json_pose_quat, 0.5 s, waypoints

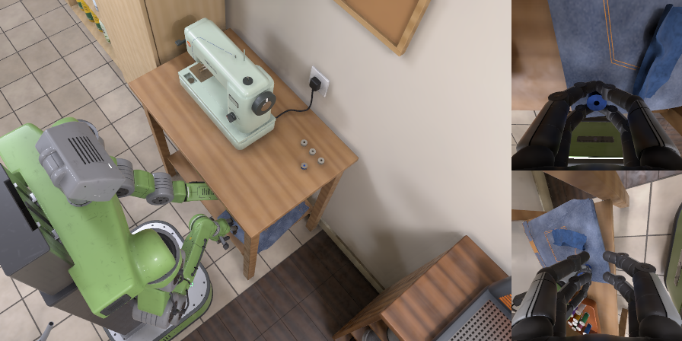R 385 -66 135, 42 -4 -91, -90 10 -42, 18, tips 18 -17 147, 18 17 146, -18 17 147, -18 -17 147. L 475 1 61, 0 0 -100, 0 -100 0, 0, tips 19 2 146, 18 -5 146, -18 -6 146, -18 6 146. Camera 84 -542 1831, 30 33 -89, 79 -62 3
{"right": {"position": [0.385, -0.066, 0.135], "rotation": [0.146, -0.653, 0.726, -0.161], "gripper": 0.018, "thumb": [0.018, -0.017, 0.147], "index": [0.018, 0.017, 0.146], "middle": [-0.018, 0.017, 0.147], "ring": [-0.018, -0.017, 0.147]}, "left": {"position": [0.475, 0.001, 0.061], "rotation": [0.001, 1.000, -0.001, -0.002], "gripper": 0.000, "thumb": [0.019, 0.002, 0.146], "index": [0.018, -0.005, 0.146], "middle": [-0.018, -0.006, 0.146], "ring": [-0.018, 0.006, 0.146]}}

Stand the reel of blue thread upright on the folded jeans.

{"right": {"position": [0.385, -0.065, 0.135], "index": [0.018, 0.018, 0.147]}, "left": {"position": [0.475, 0.001, 0.057], "rotation": [0.000, 1.000, -0.001, -0.002], "thumb": [0.018, -0.002, 0.144], "index": [0.018, 0.002, 0.143], "middle": [-0.018, 0.003, 0.142], "ring": [-0.018, -0.002, 0.143]}}
